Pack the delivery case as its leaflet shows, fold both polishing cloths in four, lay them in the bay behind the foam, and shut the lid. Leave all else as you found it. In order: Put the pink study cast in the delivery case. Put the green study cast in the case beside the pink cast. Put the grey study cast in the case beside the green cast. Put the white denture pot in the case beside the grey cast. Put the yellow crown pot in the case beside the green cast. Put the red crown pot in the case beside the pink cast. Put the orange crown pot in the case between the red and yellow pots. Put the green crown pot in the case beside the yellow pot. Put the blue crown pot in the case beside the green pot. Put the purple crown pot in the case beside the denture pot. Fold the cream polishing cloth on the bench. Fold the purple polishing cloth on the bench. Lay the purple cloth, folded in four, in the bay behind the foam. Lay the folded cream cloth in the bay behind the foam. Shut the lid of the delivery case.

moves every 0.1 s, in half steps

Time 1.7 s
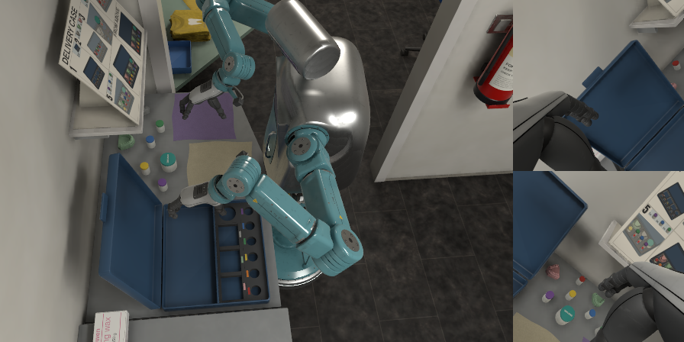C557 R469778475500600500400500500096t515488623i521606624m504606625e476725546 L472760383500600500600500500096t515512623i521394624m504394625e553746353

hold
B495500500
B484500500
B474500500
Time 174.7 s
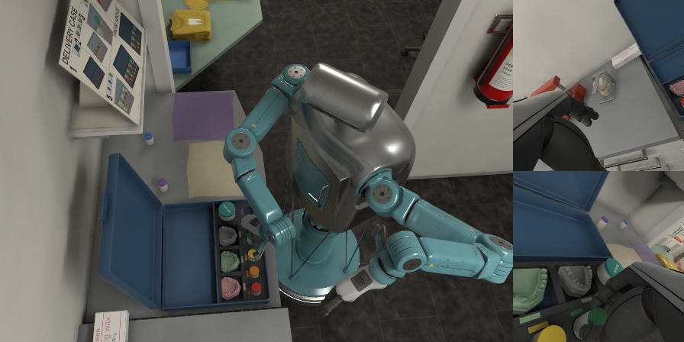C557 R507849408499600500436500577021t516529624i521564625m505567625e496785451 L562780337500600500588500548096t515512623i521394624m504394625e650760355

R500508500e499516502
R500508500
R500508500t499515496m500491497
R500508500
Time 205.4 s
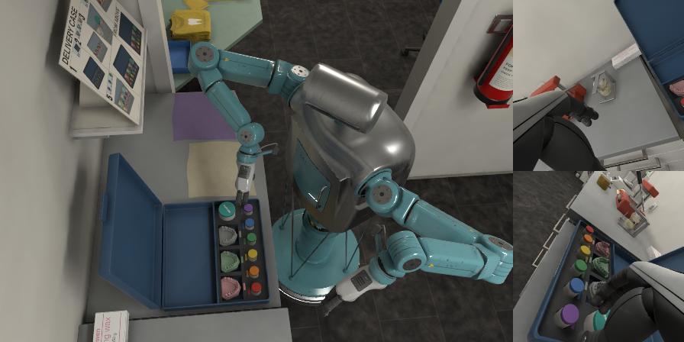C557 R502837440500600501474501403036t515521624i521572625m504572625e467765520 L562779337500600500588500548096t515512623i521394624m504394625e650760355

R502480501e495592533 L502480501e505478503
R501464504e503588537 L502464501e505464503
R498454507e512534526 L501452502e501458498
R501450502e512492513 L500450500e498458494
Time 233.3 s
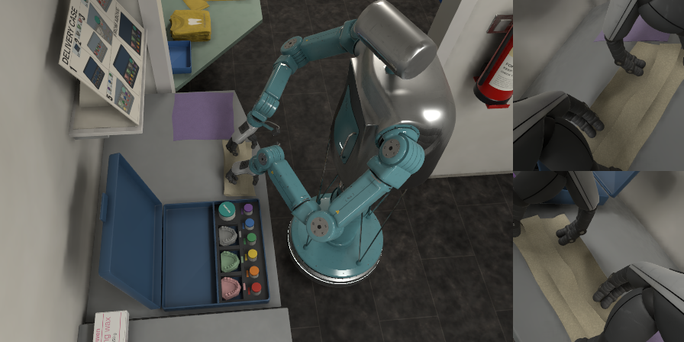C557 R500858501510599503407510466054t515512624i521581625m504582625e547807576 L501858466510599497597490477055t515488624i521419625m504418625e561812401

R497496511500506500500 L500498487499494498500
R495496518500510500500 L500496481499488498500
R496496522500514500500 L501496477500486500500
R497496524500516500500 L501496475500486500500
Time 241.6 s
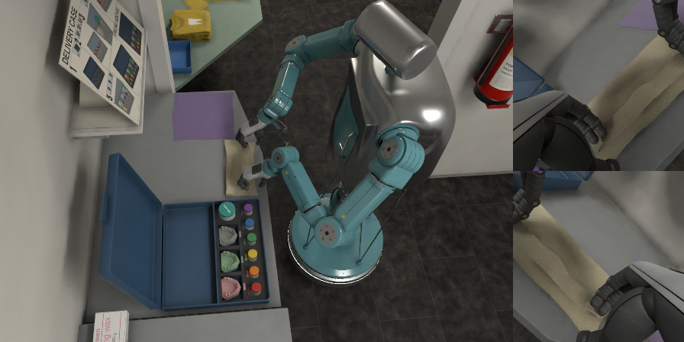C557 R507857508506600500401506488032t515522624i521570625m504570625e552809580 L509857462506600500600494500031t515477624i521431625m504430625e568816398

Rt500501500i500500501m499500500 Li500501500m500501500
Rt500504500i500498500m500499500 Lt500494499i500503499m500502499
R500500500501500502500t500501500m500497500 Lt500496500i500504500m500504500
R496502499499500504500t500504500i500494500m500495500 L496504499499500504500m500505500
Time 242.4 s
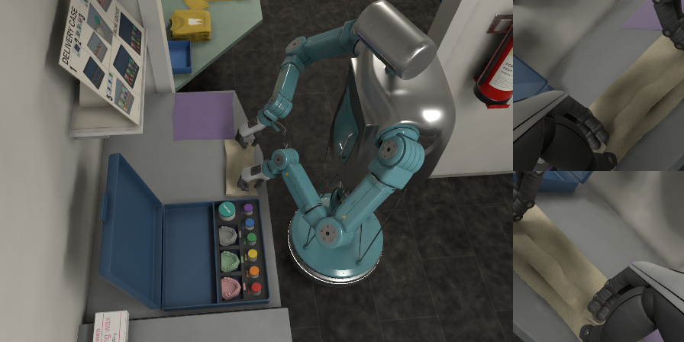C557 R505858507500600500401500489016t515530624i521560626m504561625e552810580 L507859461501600500600499500014t515469624i521439625m504440625e569817398

Rt500504500i500494500m500495500 L498502501501500502500t500496500i500505500m500505500
Rt500504500i500494500m500495500 L500502500t500496500i500505500m500505500
Rt500504500i500494500m500495500 Lt500496500i500505500m500505500
Rt500504500i500494500m500495500 Lt499496500i500505500m500505500
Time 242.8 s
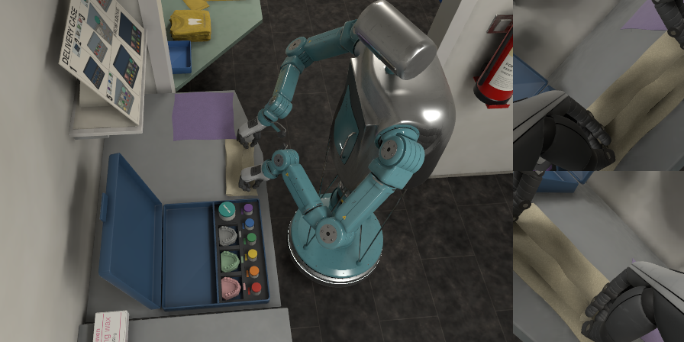C557 R505858507500600500401500489004t515535624i521553626m504555626e552810580 L507859461500600500600500501004t516464624i521445626m504446625e569817398

Rt500504500i500493499m500494500 Lt499496500i500506500m500505500
Rt500505500i500494498m500494500 Lt500495500i500506499m500505500
Rt500505500m500494500 Lt500495500i500506499m500505500
Rt500506500 Lt500495500i500505499m500504500
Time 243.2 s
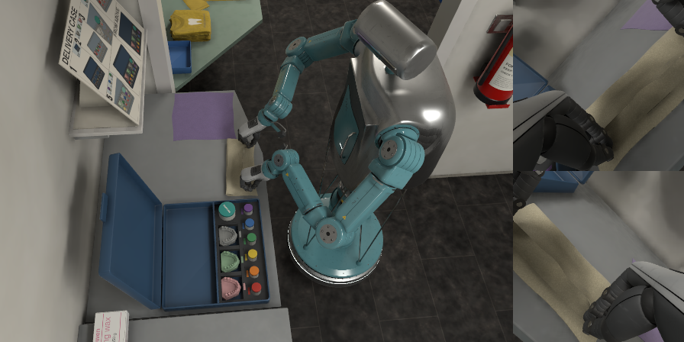C557 R505858507500600500401500489000t514537625i521545624m504549626e552810580 L507859461500600500600500501000t515460625i522450626m504451626e569817398

Rt501508499 Lt500494500
Rt501509499 Lt500493499
Rt501510499 Lt501495498i499503499m500502499
Rt502507498i500499500m501497498 Lt501491497i499506498m500503498
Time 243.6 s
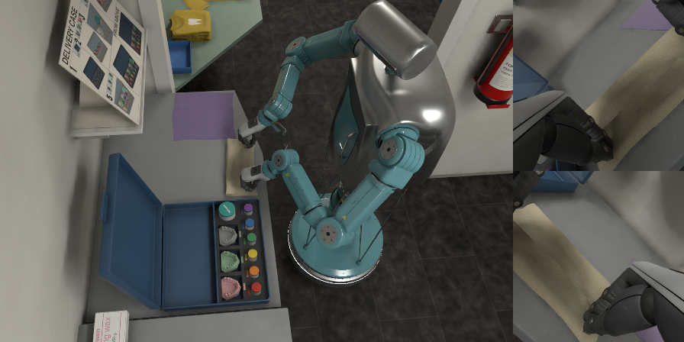C557 R505858507500600500401500489000t514538626i521546624m504549627e552810580 L507859461500600500600500501000t514460626i522451625m504452626e569817398

Rt502511496i499496499m501495497 Lt502487495i499508496m501505497
Rt502516495i499494498m501494497 Li499508497m501504498
hold
hold
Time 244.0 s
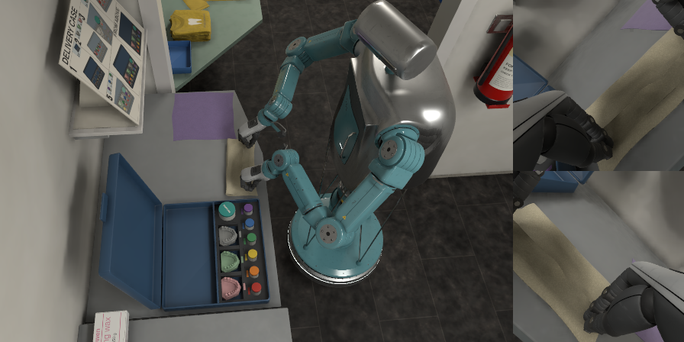C557 R505858507500600500401500489000t514540626i521547625m504549627e552810580 L507859461500600500600500501000t515458625i522451625m504453626e569817398

hold
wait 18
R498496501 L500494500e495494497
R499492502 L499490498e494492495
R499488504 L499486496e496492495
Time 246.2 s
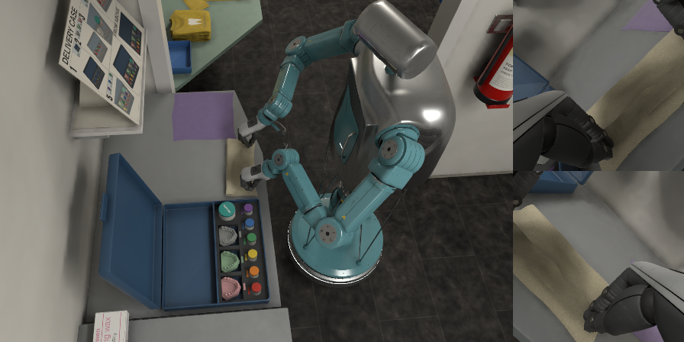C557 R504857507500600500401500489000t514540626i522547625m504549627e552810580 L507858461500600500600500501000t514458625i522451625m504453626e568816397

R500484506 L500484494e498494494
R500482508 L501482491e498494492
R503484510 L503484491e499496490
R502488508 L504488493e500496492
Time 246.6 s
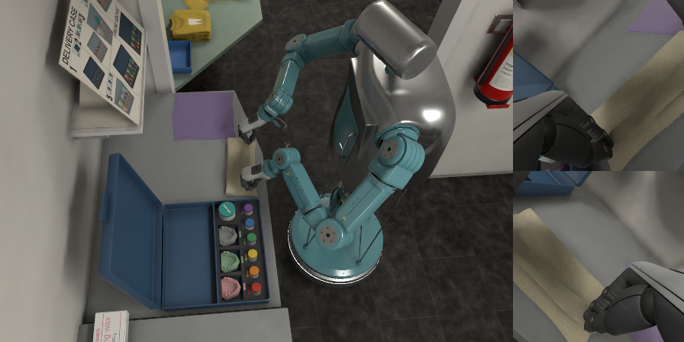C557 R505854509500600500401500489000t514540626i522547625m504549627e552809582 L507854460500600500600500500000t514458625i522451625m504453626e568815396

R502492506 L505492494
Lt501498500i499499500m500497500
hold
hold
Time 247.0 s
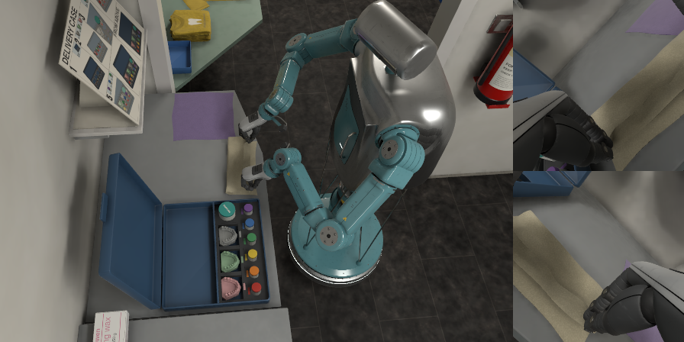C557 R505853509500600500401500489000t514540626i522547625m504549627e552808582 L508853459500600500600500501000t514460626i521451625m504450626e568815395

Lt501496499
hold
Lt501495498m500500499
Li500500499
Lt501494498i500501499m500501499
Lt502492498i500503499
Li500502499
Lt502493498
Lt502494499i500501500
Lt502495499i499500500
Li500500499
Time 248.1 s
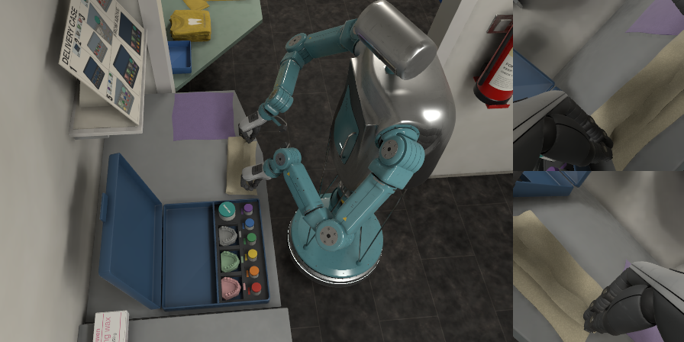C557 R505853509500600500401500489000t514540626i522547625m504549627e552808582 L508853459500600500600500501000t514459625i521451625m504450625e568815395

hold
hold
Lt501496499
Lt501497499i500499500m500500501
hold
hold
Lm500500499
hold
hold
Lt502494498i500500499m500501500
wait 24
R496494499 L497496497
R493490498 L493490496
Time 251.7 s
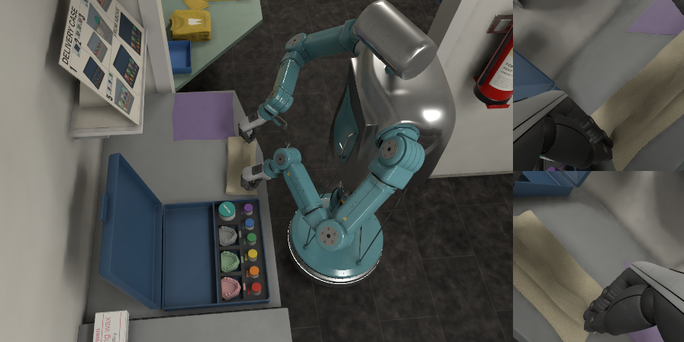C557 R505853509500600500401500489000t514540626i522547625m504549627e552808582 L508853459500600500600500501000t514459625i521451625m504450625e568814395

R489484499 L488484493
R487482500 L485482492
R485480500 L485480492
R483480499 L486478494
